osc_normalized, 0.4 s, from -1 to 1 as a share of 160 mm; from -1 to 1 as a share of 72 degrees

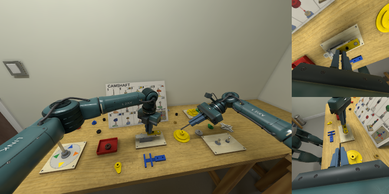R 500 -242 964, -12 81 -58, 99 14 -1, 4. L 507 -21 908, -1 0 -100, -56 -83 0, 9. Base. Camera 121 -1 1311, 89 -1 -46, -1 -100 0

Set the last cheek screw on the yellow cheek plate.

[0.000, 0.000, 0.000, 0.000, 0.000, 0.000, 0.99, 0.006, -0.001, -0.025, 0.000, 0.000, 0.000, 0.89, 0.000, 0.000, 0.000]
